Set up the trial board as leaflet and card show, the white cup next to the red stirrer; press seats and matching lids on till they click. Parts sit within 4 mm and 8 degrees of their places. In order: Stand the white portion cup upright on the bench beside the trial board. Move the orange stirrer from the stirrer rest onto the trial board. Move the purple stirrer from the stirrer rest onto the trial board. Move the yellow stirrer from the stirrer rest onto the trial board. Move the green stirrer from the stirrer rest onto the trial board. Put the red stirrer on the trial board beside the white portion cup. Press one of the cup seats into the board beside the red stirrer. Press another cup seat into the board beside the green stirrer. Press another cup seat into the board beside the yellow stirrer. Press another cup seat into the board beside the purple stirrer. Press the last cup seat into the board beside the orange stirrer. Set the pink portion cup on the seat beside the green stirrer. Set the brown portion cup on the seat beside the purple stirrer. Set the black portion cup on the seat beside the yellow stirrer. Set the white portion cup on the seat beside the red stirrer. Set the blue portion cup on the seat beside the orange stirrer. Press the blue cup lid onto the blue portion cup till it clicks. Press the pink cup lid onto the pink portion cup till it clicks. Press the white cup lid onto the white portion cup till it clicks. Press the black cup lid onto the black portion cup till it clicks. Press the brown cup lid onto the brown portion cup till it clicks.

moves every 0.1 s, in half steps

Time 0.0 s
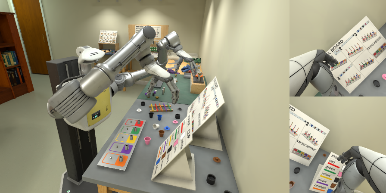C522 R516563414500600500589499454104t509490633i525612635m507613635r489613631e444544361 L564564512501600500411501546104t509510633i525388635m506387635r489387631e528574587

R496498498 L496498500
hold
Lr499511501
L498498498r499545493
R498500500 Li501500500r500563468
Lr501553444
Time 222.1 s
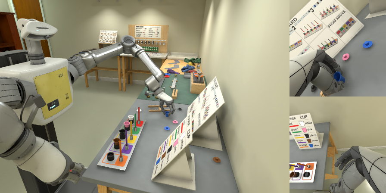C522 R444581340491572569576550458048t513519635i526583635m507583636r489544571e342527304 L538629495512599504412509546018t516466633i525434635m506431634r489457568e467526558

L481454481500486500500t500494498i499504499m500505499r500500497
L468438465500474500500t499495499i500503499m500504499r500500497e495466486
L458436450500464500500t499496499m500503499r500500497
L451436444502460500500t499496500i500501500r500499497
L451438444502458502500t499497499m500502499
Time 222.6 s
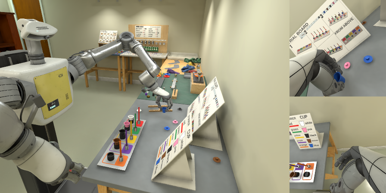C522 R444581340491572569576550458048t513519635i526583635m507583636r489544571e342527304 L530615486511599506403509524019t516468634i526434635m507431635r489456564e467519555

L453440444502458502500t499497500i500500501m500501500r500498499
L455442442502460500500t499498499r500499501
L453446440502460500500t499499500m500501500r500500502
L453450438500460502500t499499500i500500499r500501503e518464411
L451458436500458502500t499500500m500501500r500501503
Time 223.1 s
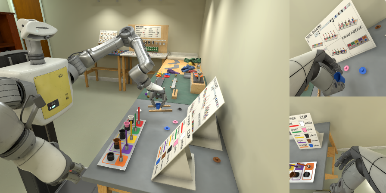C522 R444581340491572569576550458048t513519635i526583635m507583636r489544571e342527304 L520603473508599509401509492021t515469634i526433636m507430635r489455564e470510538

L451464436502458500500t499499500i500499500r500501503
L449472434502458500500t499499500
L449480430502460502500r500500502
L447488428500460502500t499499500
L447494428500460502500
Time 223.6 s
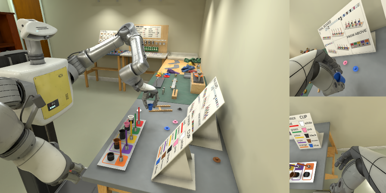C522 R444581340491572569576550458048t513519635i526583635m507583636r489544571e342527304 L506595454504599512412509454022t515469635i526432635m507430636r489456568e474506513

L445496428500458500500r500500501
L443496430500458500500e497510392
L445496430500460500500
L447498432500460502500
L445500432500460502500e477506399
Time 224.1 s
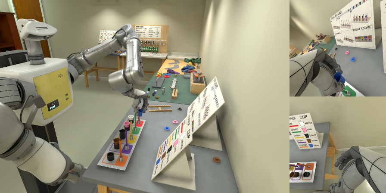C522 R444581340491572569576550458048t513519635i526583635m507583636r489544571e342527304 L492594436500599512434509425022t515469635i526432635m507430636r489456569e473508487

L445498432500460502500e467500399
L445496430500460500500e460496402
L443496430498460500500r500500501e462508408
L441498431498460500500e456506410
L441500431498460500500e462520418
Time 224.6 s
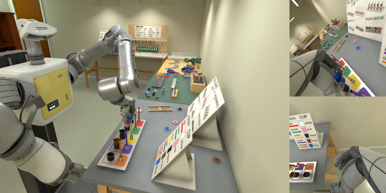C522 R444581340491572569576550458048t513519635i526583635m507583636r489544571e342527304 L479594419496599512462509408022t515469635i526432635m507430636r489456570e463508463

L441502431498460500500e471534425
L443508434498460502500e479546435
L451516444498460502500
L460526456498460500500
L470540465498460500500
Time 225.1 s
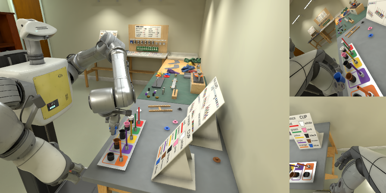C522 R444581340491572569576550458048t513519635i526583635m507583636r489544571e342527304 L464597401492599509500509400022t515469635i526432635m507430636r489456570e458518448

L477554475498460500500
L485568487498460500500
L490574496498462500500
L494570500498466500500
L496560500498472500500
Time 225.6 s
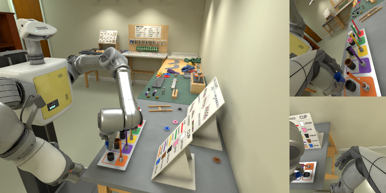C522 R444581340491572569576550458048t513519635i526583635m507583636r489544571e342527304 L460612396489599506531509405022t515469635i526432635m507430636r489456570e461533444

L498536502500484500500
L500512502
L500498502498500500500
hold
L498498504
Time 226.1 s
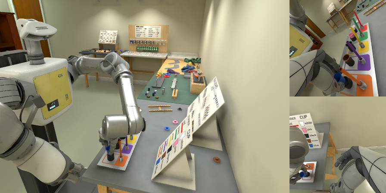C522 R444581340491572569576550458048t513519635i526583635m507583636r489544571e342527304 L460618396489599504540509409022t515469635i526432635m507430636r489456570e462537445

hold
L502504504500504502500
L504510506498506502500
L502516506
L500516504
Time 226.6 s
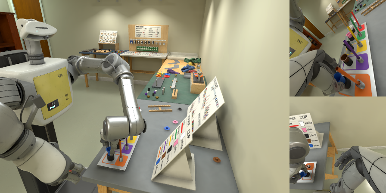C522 R444581340491572569576550458048t513519635i526583635m507583636r489544571e342527304 L461620396488599504538508408022t515469635i526432635m507430636r489456570e463539445

L500514502500502500500e500526494
L500510500e502530496
L498506502
hold
hold
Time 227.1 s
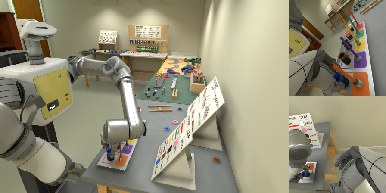C522 R444581340491572569576550458048t513519635i526583635m507583636r489544571e342527304 L461623396488599504537509407022t515469635i526432635m507430636r489456570e464542445

hold
hold
hold
L498498504
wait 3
Lt500500499m500500499
Lt500499500m500501500
Lt500501500i500499500m500499500
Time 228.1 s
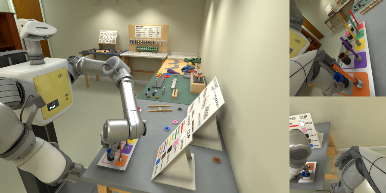C522 R444581340491572569576550458048t513519635i526583635m507583636r489544571e342527304 L461623396488599504537509407022t515470634i526432635m507430635r489456570e464542445

hold
Lt500502500i500498500m500498500
Li500498500m500498500
Lt499504500i500494500m500495500
Lt499507500i500491500m500492500r500500501
